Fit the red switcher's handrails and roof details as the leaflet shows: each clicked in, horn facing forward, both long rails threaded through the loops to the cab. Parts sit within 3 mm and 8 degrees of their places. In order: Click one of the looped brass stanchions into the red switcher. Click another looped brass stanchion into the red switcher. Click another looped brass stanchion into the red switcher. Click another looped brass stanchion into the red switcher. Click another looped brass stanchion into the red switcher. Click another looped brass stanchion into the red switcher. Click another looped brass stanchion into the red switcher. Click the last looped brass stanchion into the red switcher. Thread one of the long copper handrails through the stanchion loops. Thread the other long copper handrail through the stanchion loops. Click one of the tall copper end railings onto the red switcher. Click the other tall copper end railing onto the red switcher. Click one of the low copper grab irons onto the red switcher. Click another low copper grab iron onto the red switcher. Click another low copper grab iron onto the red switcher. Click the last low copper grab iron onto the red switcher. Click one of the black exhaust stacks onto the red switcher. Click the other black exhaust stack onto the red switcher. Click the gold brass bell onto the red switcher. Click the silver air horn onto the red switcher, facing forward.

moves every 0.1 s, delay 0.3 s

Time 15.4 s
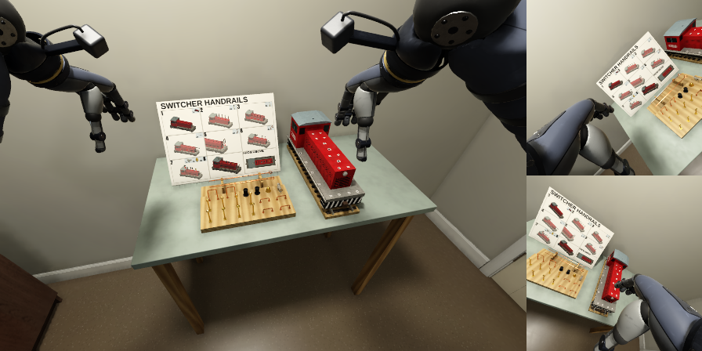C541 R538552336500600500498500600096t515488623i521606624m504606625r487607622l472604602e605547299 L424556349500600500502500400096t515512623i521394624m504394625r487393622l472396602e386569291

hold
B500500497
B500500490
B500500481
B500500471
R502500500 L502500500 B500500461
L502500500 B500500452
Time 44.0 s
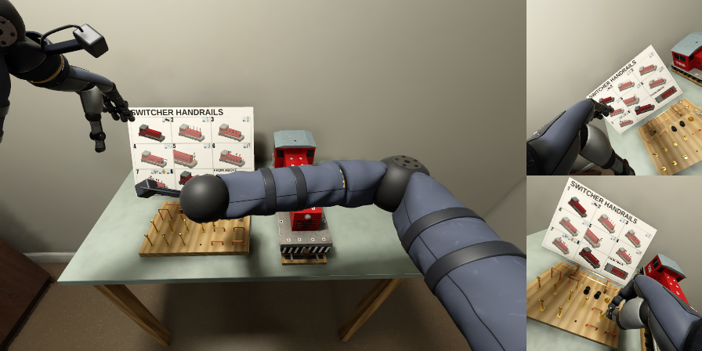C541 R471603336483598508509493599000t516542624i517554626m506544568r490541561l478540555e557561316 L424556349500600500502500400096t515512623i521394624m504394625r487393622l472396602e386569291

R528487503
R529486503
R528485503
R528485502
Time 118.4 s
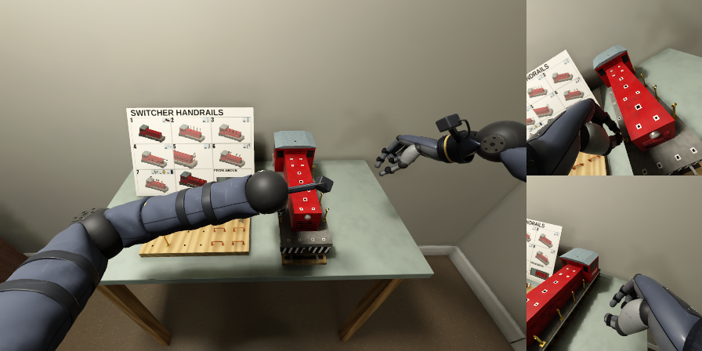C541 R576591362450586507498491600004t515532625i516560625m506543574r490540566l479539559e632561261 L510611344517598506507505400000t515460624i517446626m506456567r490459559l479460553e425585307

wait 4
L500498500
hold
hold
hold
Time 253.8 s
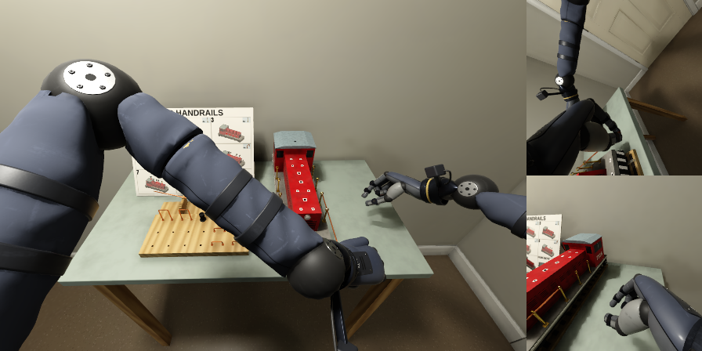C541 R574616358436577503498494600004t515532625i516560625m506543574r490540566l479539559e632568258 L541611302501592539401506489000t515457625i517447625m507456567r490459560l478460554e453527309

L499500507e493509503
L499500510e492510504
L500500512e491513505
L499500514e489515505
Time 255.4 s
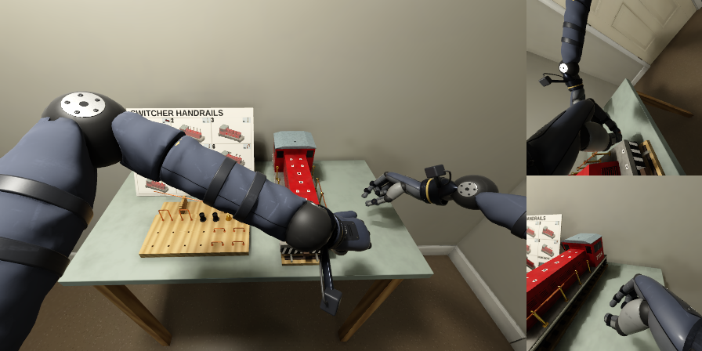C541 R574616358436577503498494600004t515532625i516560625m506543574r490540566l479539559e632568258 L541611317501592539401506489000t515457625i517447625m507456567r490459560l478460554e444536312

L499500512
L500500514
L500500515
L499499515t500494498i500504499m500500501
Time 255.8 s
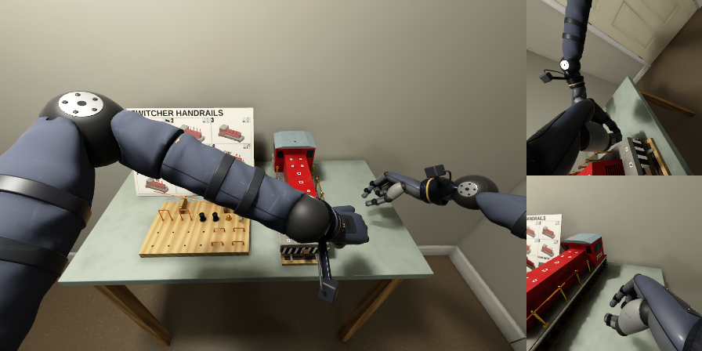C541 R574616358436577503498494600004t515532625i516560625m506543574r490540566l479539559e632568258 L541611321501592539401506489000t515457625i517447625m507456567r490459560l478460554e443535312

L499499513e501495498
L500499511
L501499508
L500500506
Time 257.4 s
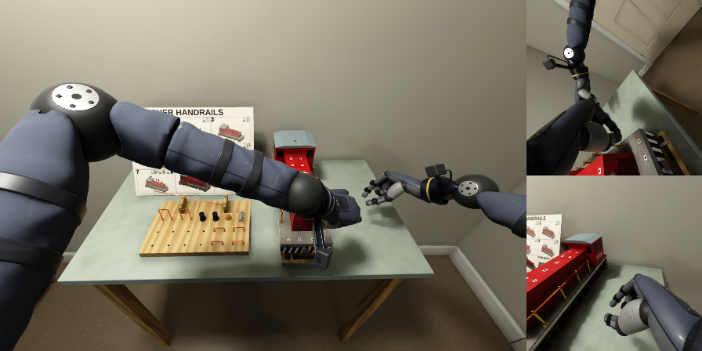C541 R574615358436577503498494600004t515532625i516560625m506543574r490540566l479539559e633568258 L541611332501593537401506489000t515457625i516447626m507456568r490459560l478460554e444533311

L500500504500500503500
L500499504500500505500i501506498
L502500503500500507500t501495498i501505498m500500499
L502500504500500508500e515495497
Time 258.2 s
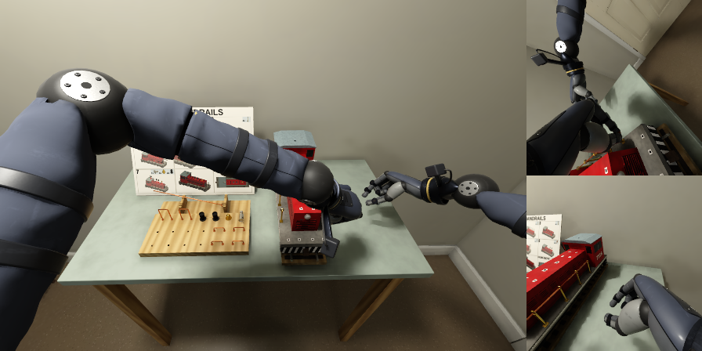C541 R574615358436577503498494600004t515532625i516560625m506543574r490540566l479539559e632568258 L541610335488592537401492489000t515457624i517447625m507456567r490459560l478460554e450529310

L503500504499500514500e519513500
L503501505500500513500t500493498i501505498e520514500
L503501504500500513500t500495499i501504499e520515499
L502501505500500512500t500493498i501505499e519515498
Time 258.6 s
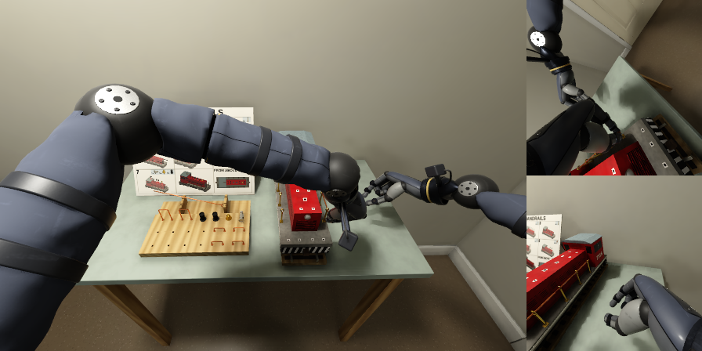C541 R574616358436577503498494600004t515532625i516560625m506543574r490540566l479539559e632568258 L541610336469588536405471489000t515457625i517447625m507456567r490459560l478460554e458534310

L502501506500500510500t500492497r500499499e516514498
L501501507500500507500t500491497i500507497m500500499l500499499e513511498
L501501506500500505500t500490497i501508497m500499498r500499498l500499498e509508498
L500501505500500503500t500493498i501505498e505508500
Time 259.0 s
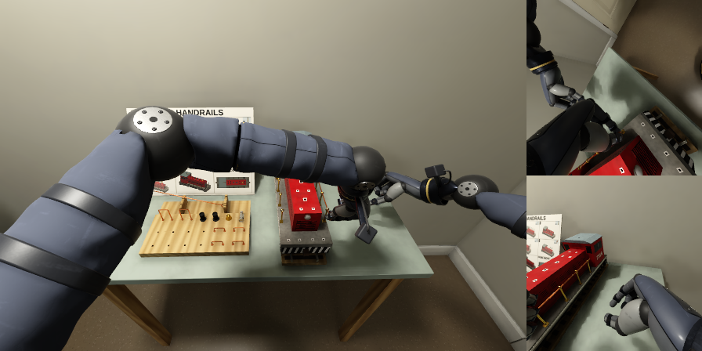C541 R574616358436577503498494600004t515532625i516560625m506543574r490540566l479539559e632568259 L542611339453581536412454489000t515458625i517448626m507456567r490458559l478460554e466541310

R500499500 Lt500492497m500500499e501507501
L500500502t501491497i501506498
Lt500492497
L500500501t500491497
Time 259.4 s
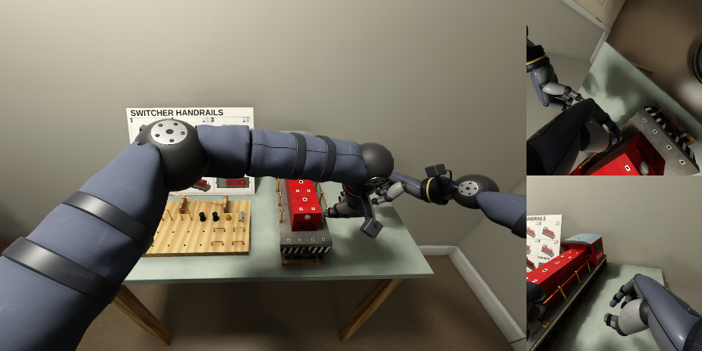C541 R574616358436577503498494600004t515532625i516560625m506543574r490540566l479539559e633568258 L542611340450579536414451490000t515458625i517448625m507455565r490458558l478459552e469544309

Lt500494499i500504499
Lt500494498m500500501r500500501l501501501
Lt500492497i501505498
Lt500494498i501504499
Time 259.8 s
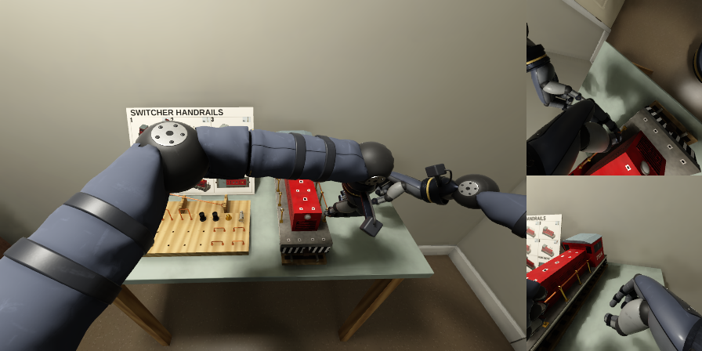C541 R574615358436577503498494600004t515532625i516560625m506543574r490540566l479539559e633568258 L542611340450579536414451490000t515458625i517448625m507456565r490458558l478459552e468544310

Lm500500501r500501501l500500501
hold
Li500504498m500500501e500504501
L500501501
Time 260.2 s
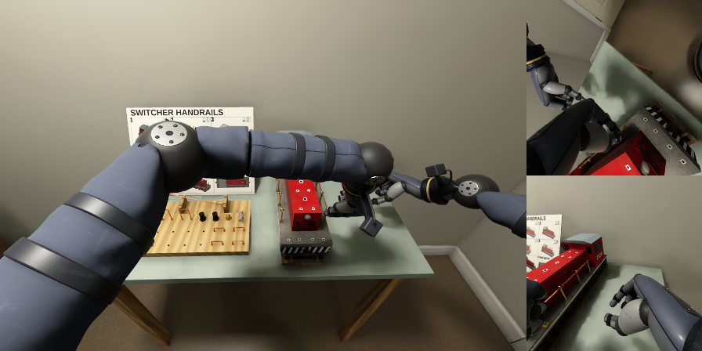C541 R574615358436577503498494600004t515532625i516560625m506543574r490540566l479539559e633568258 L542611340451579536414451490000t515458625i517448626m507456566r490458559l479460553e468544309

L500501503e499508501
L500501503t501493498e499509501
Lt501492497i501505498e499508501
L500501502t501491497i501506498m500500499r499499499e499507501
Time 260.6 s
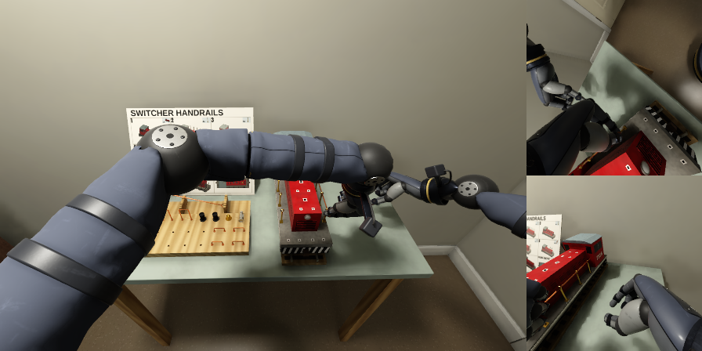C541 R574615358436577503498494600004t515532625i516560625m506543574r490540566l479539559e633568259 L542611341451579536414451489000t515458625i517448625m507456567r490459559l479460554e468546310

L500501503t500490497i501507498m500500498l500499499e499509501
Lt500489496m500500497r500499498l500499498e500509501
Lt500488496i501508497r500499498
Lm500499498r500499498
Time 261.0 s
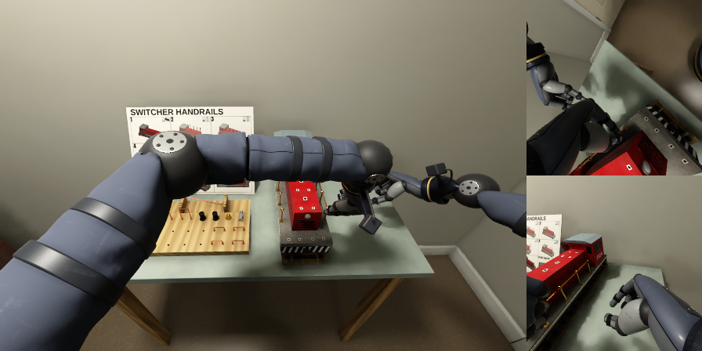C541 R574615358436577503498494600004t515532625i516560625m506543574r490540566l479539559e633568258 L542610342451579536414451490000t516458625i517449625m507456566r490458559l478459554e468549310

Ll500500499
L500500502
hold
hold
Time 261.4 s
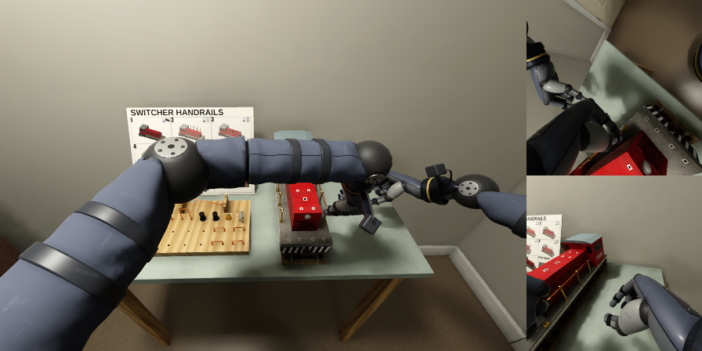C541 R574615358436577503498494600004t515532625i516560625m506543574r490540566l479539559e633568259 L542611342451579536414451490000t516458625i517449625m507455563r490457557l478459551e468551311

Le500506501
Re500499500 L500501501t500491497i501506498
Lt500497499i500502499
Lt500501500i500499500
Lt501502500i500498500
Lt500503500i500496500
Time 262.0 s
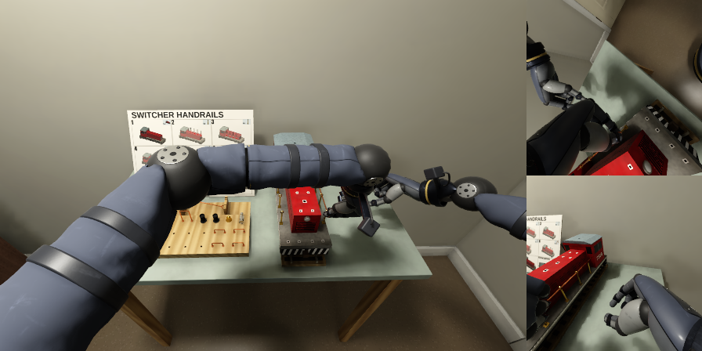C541 R574616358436577503498494600004t515532625i516560625m506543574r490540566l479539559e633568259 L542611342451579536414451490000t515458625i517449625m507455563r490457556l478459551e468554311

Lt499503500i499495500
L499500500t499512499i498488500m500502503r500500503l500501501
Lt499510499i498491500m500501503r500502506l501502505
Li499493500m500501507r500501504l501501504
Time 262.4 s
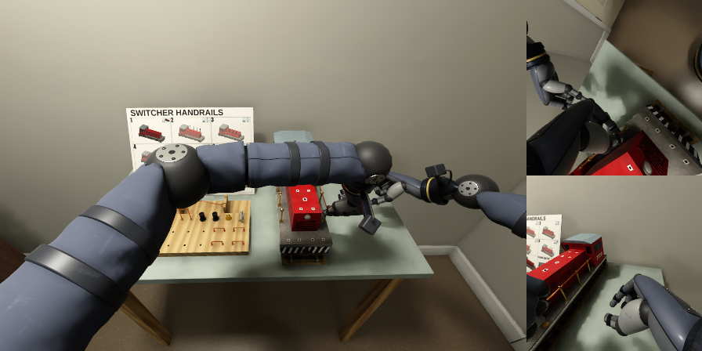C541 R574615358436577503498494600004t515532625i516560625m506543574r490540566l479539559e633568258 L542611342451579536414451490000t516462625i517445625m507455563r490457556l478459551e467554311

Lt500502500m500500504r500503504
Lr500502504l500500502
Lm500500502
Ll500500502
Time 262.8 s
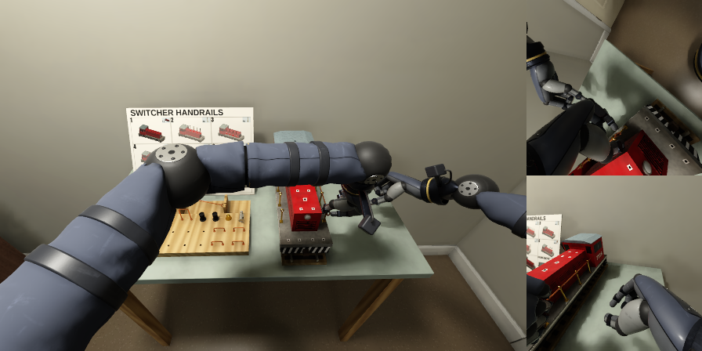C541 R574615358436577503498494600004t515532625i516560625m506543574r490540566l479539559e632568258 L542611342451579536414451490011t515472624i515435625m507456569r490459562l479460555e467553311

L501499498m499500502r500499501l500500502
L501497497m499500502e501504500
L501495494m500500502e500506501
L501495492m500500502l501500501e500504500
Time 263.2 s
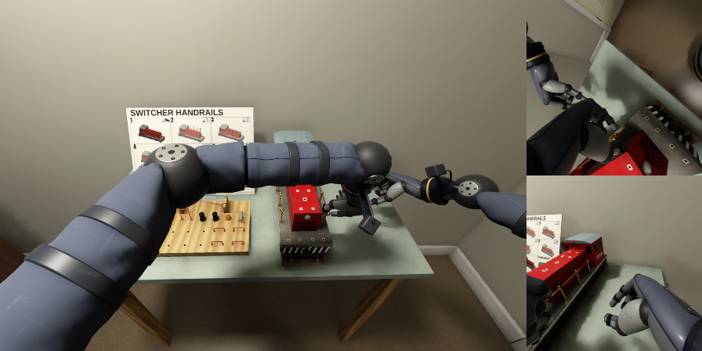C541 R574616358436577503498494600004t515532625i516560625m506543574r490540566l479539559e632568258 L542611342450579536414451490011t515472625i515435625m507457571r490460565l478460558e467553311

L501496494m500500502e501501500
hold
hold
hold
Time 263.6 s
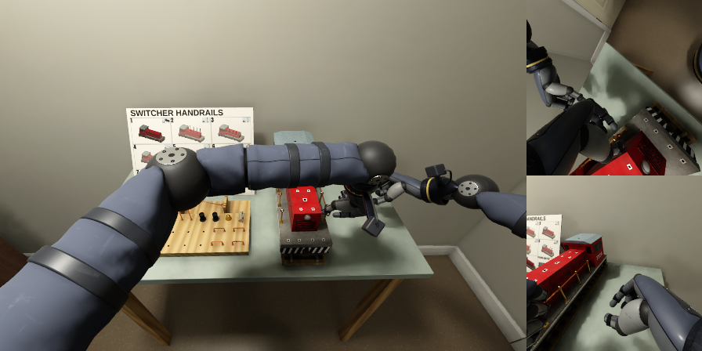C541 R574616358436577503498494600004t515532625i516560625m506543574r490540566l479539559e633568258 L542609339451579536414451490011t515472625i515435625m506457573r490460566l479461559e467555311

L499498498500499499500
L499495496499497498500
L498493496499496497500
L498492496499496497500
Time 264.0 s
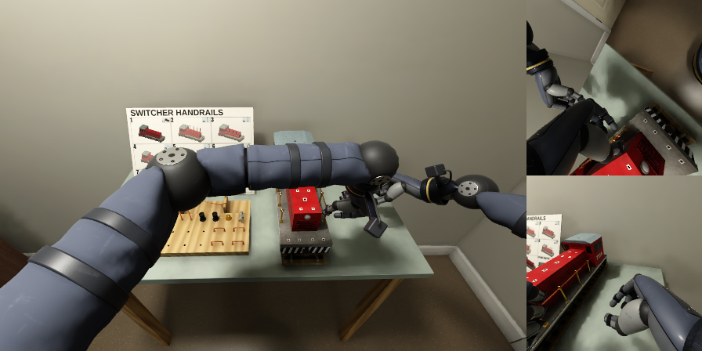C541 R574616358436577503498494600004t515532625i516560625m506543574r490540566l479539559e632568258 L542609338451579536413451489011t515472625i515435625m506457574r490460566l479460559e467555311

L498491495499496496500
L498489494499495496500
L497488493498494495500
L496488493498493495500t500497500i500503501
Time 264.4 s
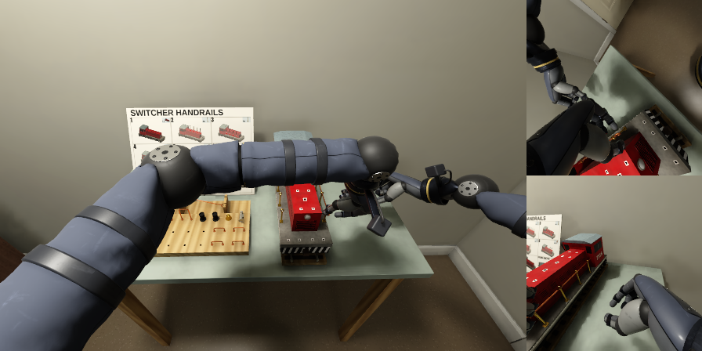C541 R574616358436577503498494600004t515532625i516560625m506543574r490540566l479539559e632568258 L542606336453582531412455485011t515472625i515435625m506457574r490460566l479460559e465554311

L494489494499493495500t500495499i500502500
L492490496499492495500t500491498i501507498m500500498r500500498l500500498e486490502
Re500500500 L487493500499491495500t500499500i500501500m500499500r500500501l500501500e482486503
L483496503500491495500m500500501r500500501e478490503
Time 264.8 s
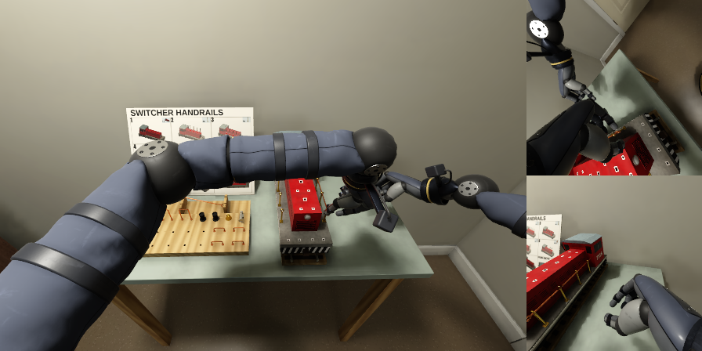C541 R574616358436577503498494600004t515532625i516560625m506543574r490540566l479539559e632568258 L540601333456586525411462477007t515469624i515436626m506457574r490460566l479460559e460553312

L481498504500490494500m500500501l500500501
L479499505500490494500
L479497506500490494500
L479497505500489494500
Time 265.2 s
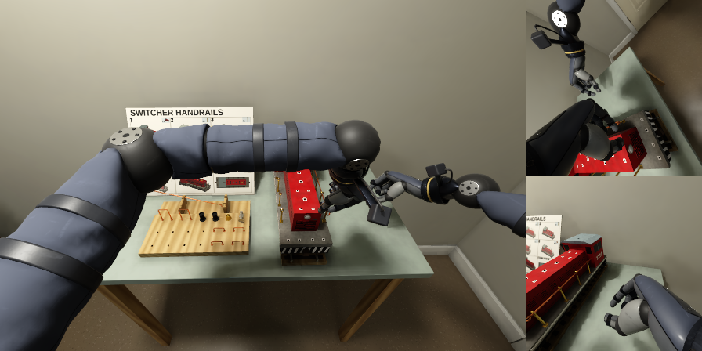C541 R574615358436577503498494600004t515532625i516560625m506543574r490540566l479539559e633568258 L534598334461590519412469465005t515468624i515437626m506457574r490460566l479461559e452548314

L479497505500489494500
L478497505500489494500
L477497506500488494500
L476497506500488494500
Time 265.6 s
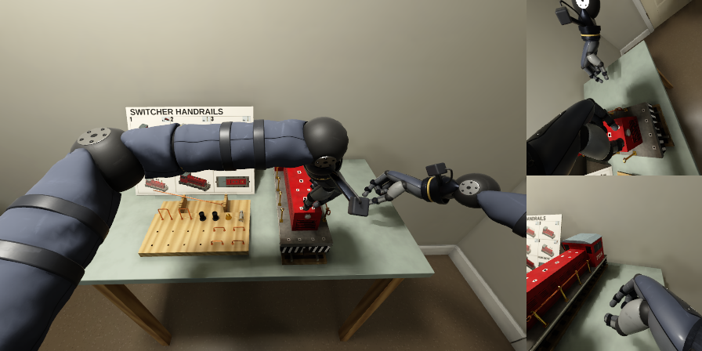C541 R574615358436577503498494600004t515532625i516560625m506543574r490540566l479539559e633568258 L525597336467593514416477451006t515468624i515437626m506457574r490460566l479461559e440550314

L476497506500488494500
L476497506500488494500
L476498505500488494500e475510496
L475498506500487493500t500499500i500502500e474510494
